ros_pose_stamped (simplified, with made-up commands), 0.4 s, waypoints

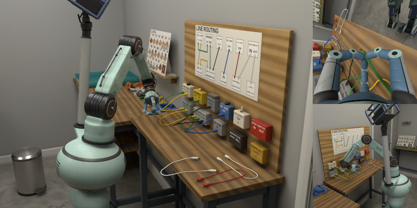R 306 178 103, -16 -78 -61, 12 60 -79, 8, tips 0 -10 131, 12 5 132, -12 6 132. Base. Camera -290 -1508 714, 33 90 -29, 94 -35 -2
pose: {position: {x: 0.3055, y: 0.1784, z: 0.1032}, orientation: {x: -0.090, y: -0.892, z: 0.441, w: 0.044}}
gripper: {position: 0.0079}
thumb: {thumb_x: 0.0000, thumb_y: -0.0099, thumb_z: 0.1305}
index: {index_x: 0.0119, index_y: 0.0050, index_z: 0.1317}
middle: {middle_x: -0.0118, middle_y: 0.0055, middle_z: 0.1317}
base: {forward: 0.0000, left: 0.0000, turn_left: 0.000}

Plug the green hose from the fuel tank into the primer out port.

pose: {position: {x: 0.3443, y: 0.1533, z: 0.1377}, orientation: {x: 0.095, y: -0.889, z: 0.446, w: -0.050}}
gripper: {position: 0.0000}
thumb: {thumb_x: 0.0000, thumb_y: -0.0087, thumb_z: 0.1304}
index: {index_x: -0.0017, index_y: 0.0017, index_z: 0.1219}
middle: {middle_x: 0.0019, middle_y: 0.0022, middle_z: 0.1218}
